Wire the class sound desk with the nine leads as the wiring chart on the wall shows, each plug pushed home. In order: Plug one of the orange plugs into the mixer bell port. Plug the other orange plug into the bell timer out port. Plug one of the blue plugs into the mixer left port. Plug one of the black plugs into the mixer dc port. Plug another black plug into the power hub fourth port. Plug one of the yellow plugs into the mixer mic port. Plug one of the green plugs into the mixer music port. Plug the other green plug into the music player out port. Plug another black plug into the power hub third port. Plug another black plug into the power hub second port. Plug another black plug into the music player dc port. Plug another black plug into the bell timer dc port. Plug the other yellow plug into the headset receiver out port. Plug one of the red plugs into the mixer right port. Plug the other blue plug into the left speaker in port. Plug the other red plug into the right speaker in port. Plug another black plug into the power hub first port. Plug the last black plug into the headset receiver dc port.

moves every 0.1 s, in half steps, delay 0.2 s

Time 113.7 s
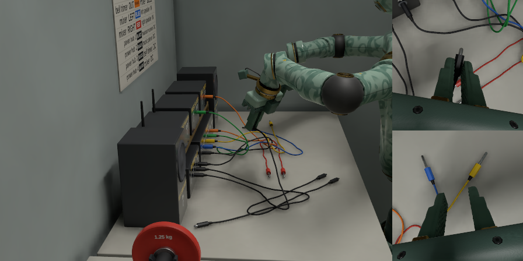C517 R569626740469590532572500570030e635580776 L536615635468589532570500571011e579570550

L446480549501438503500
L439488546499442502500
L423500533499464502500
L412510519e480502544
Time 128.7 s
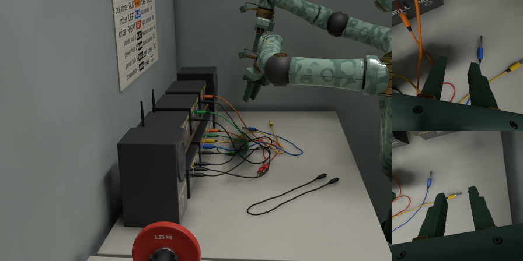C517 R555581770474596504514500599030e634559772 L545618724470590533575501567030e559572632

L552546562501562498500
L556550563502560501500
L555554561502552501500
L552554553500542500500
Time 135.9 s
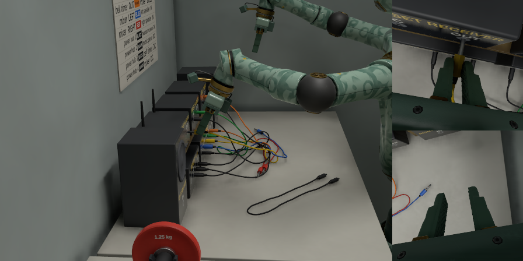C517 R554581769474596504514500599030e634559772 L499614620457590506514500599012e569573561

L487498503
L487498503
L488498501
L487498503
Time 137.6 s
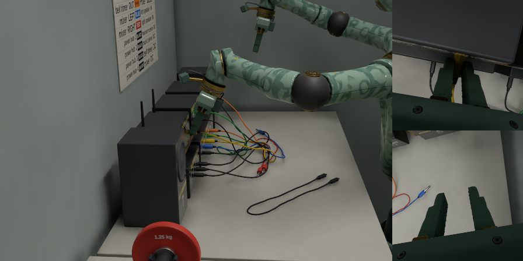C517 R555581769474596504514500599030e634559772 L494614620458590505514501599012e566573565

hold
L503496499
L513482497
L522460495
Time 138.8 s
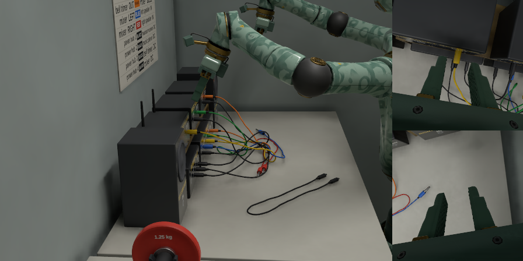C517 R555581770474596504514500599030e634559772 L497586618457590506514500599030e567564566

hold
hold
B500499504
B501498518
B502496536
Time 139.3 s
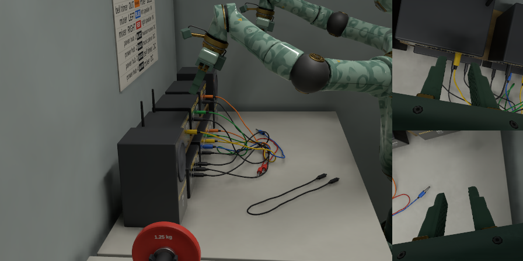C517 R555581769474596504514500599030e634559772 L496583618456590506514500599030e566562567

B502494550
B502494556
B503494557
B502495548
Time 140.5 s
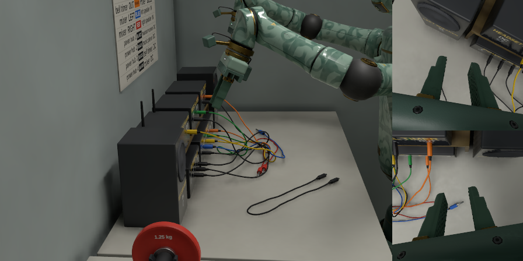C517 R529581739474596497489500599030e606559761 L509583578456590495490500599030e590562546

R504510479499494502500
R506522456500486504500
R511534434500478504500
R511542416497470505500
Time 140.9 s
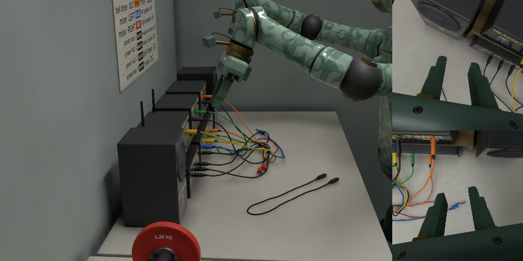C517 R530583736473596496486500599030e606560762 L509583578456590495490500599030e590562546

R511546405496468507500
R514550400496466507500
R515550398496466507500
R515550398496466507500
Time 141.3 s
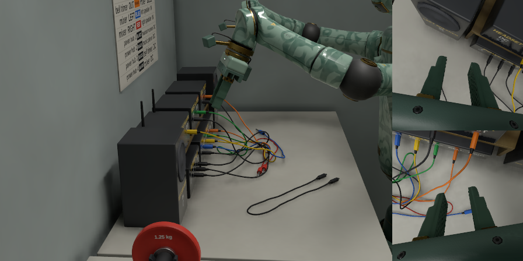C517 R532593717470595489465500594030e604567761 L509583578456590495490500599030e590562546

R518550397496466507500
R517550399495466506500
R516552401495466506500
R517552399495466506500e484556452
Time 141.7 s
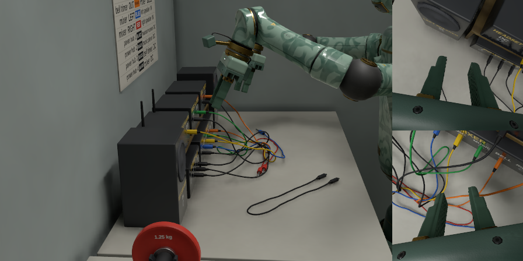C517 R535604695469593479442499581030e601577755 L509583578456590495490500599030e590562546

R517550399494466504500
R514550400494466504500
R515552398493466505500
R515554398493466505500
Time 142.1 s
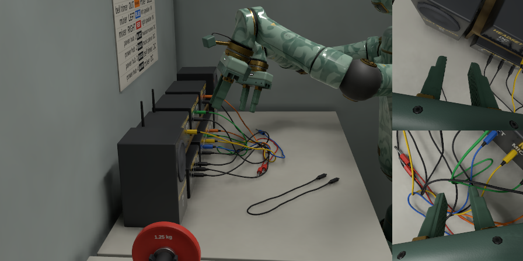C517 R539616673473591467423500563030e597588745 L509583578456590495490500599030e590563546

R516554401493468505500
R517554403494468504500
R516554410494474504500
R513554424495482502500
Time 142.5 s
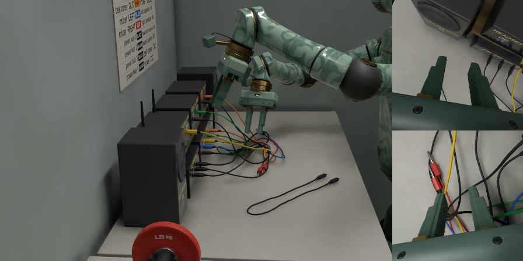C517 R542628650480588457409500541030e596597731 L509583578456590495490500599030e590562546

R511548443497488501500
R504536464
R502520483499500502500
R502506496
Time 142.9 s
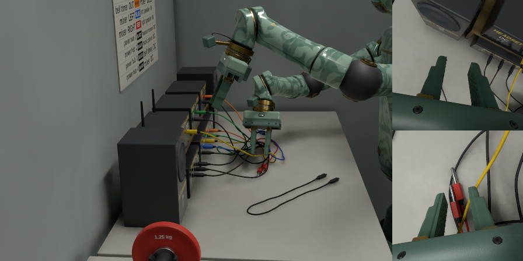C517 R544639635486587452404500529030e597603717 L509583578456590495490500599030e590562546

hold
hold
R502480501500496500496
R504460497500494500490
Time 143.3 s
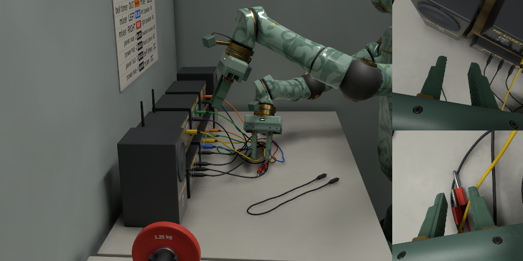C517 R544641634485586452404500529030e597605715 L509583578456590495490500599030e590562546

R499456484500494500500
R495468470500494500497
R491488460
R492512458
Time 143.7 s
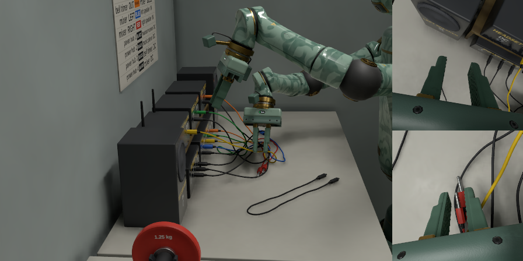C517 R544634631487586451403500525017e596601714 L509583578456590495490500599030e590562546

R495534470
R497550487
R497550496
R498540499
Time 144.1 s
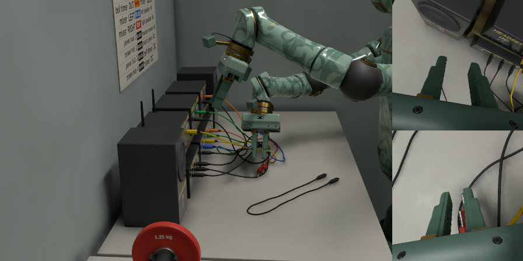C517 R542638624488587451403500524017e597599704 L509583578456590495490500599030e590562546

R502522501
R502506501
hold
hold
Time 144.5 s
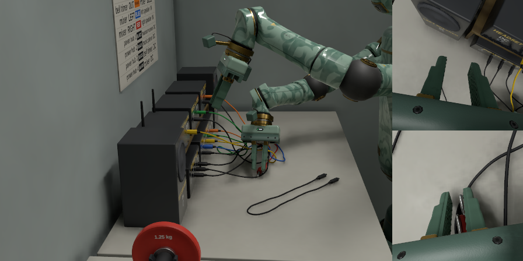C517 R542645624488586451403500524017e598603703 L509583578456590495490500599030e590562546

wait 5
R499508502
R497518505
R494516508500506500500
R487510509500514500500
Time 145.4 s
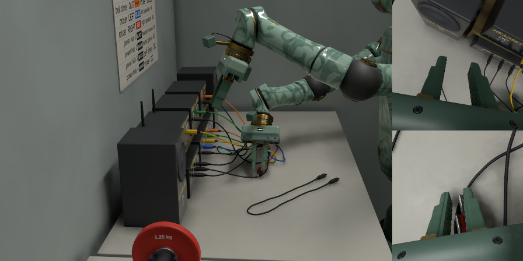C517 R542646624487586451403500524017e598603703 L509583578456590495490500599030e590562546

R485506508500524500500
R486502506500532500500
R487498509500536500500
R488498510500536500500
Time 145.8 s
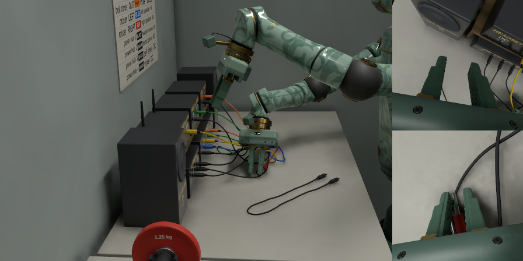C517 R539649626483587453406500534017e599604703 L509583578456590495490500599030e590562546

R489498508500536500500
R491498509499532502500
R495500506499518502500
R499500502500506500500
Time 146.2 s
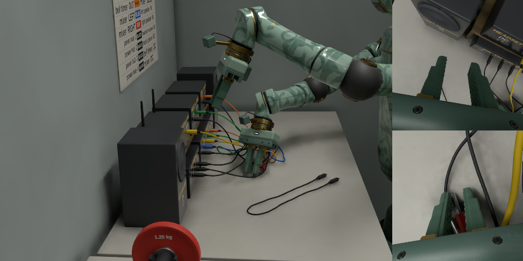C517 R536649627471587459419500559017e599605705 L509583578456590495490500599030e590562546

R504498497
R507498495
hold
hold
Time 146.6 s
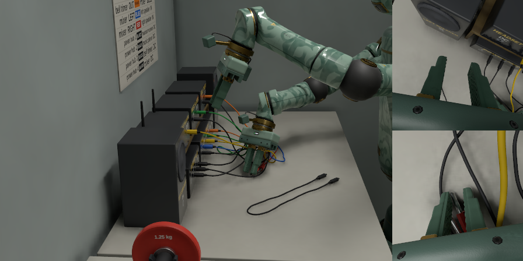C517 R536649628467586462425500566017e599605705 L509583578456590495490500599030e590562546

hold
R504500502500484500500
R507500504500468500500
R508502506500464500500
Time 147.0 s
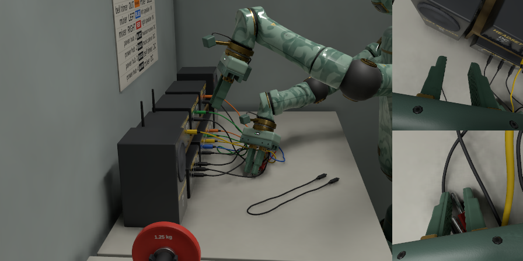C517 R536649627468586461423500564017e599606705 L509583578456590495490500599030e590562546

R511504510500470500500
R515504519500484500500
R516502526500494500500
R514500529
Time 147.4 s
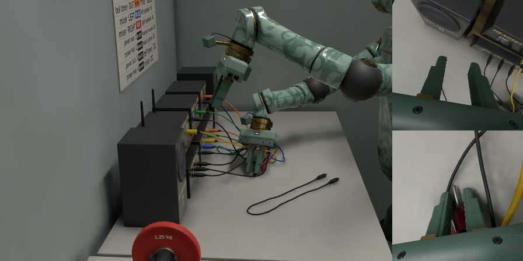C517 R538650629477586455411500545017e599606707 L509583578456590495490500599030e590562546

R513498527
R510498516
R504500504500500500483
hold
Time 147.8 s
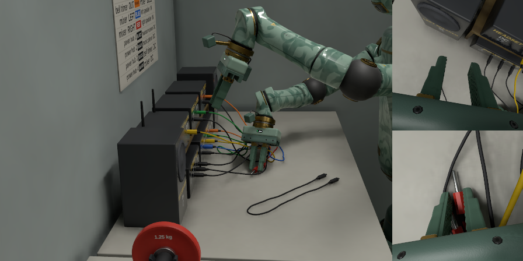C517 R541650635478586455410500543017e599609714 L509583578456590495490500599030e590562546

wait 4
R501498498
R498496495
R495496487
R492496480
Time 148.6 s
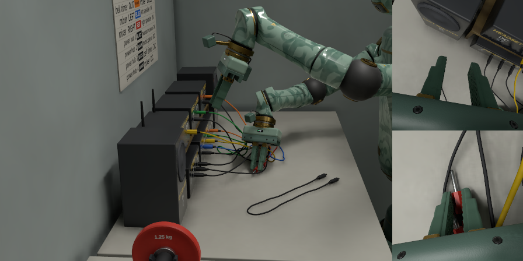C517 R541650635478586455410500544013e599609715 L509583578456590495490500599030e590562546

R488496474
R487498473
R491502482
R497502492500500500515
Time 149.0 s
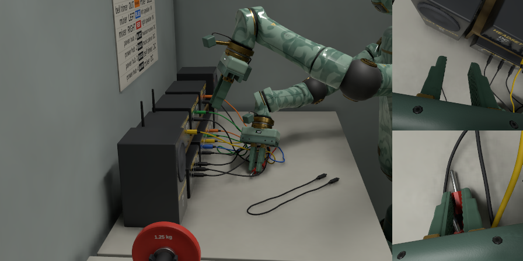C517 R540649631478586455410500543013e599607710 L509583578456590495490500599030e590562546

R501500498500500500506
R501500498
hold
R502500501
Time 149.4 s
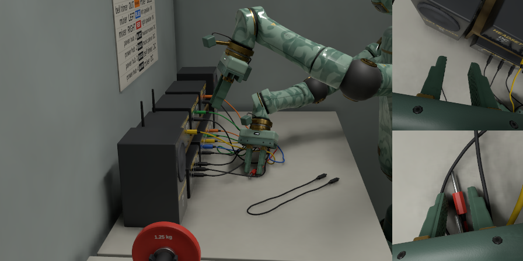C517 R538650629478587455410500543021e599606706 L509583578456590495490500599030e590562546

R503498504
R505498507
R504498509
R503500508
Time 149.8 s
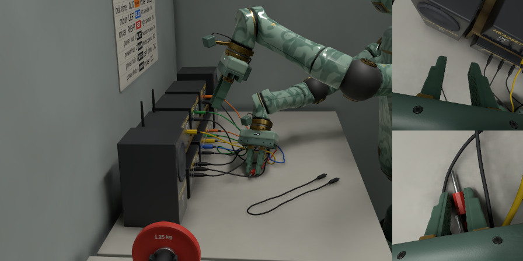C517 R538650629478587455410500543019e599606707 L509583578456590495490500599030e590562546

R503500504
hold
R502500501
R502500501500500500481
